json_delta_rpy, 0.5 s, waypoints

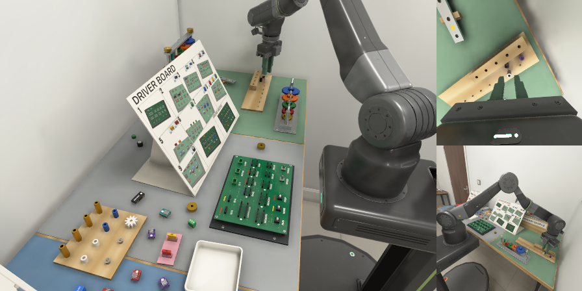R 399 -581 865, 0 0 -100, -50 -87 0, 22. Camera 305 602 1372, 20 -76 -62, -97 -26 1

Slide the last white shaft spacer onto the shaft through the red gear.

{"arm": {"position": {"x": 0.1, "y": 0.1, "z": -34.6}}}
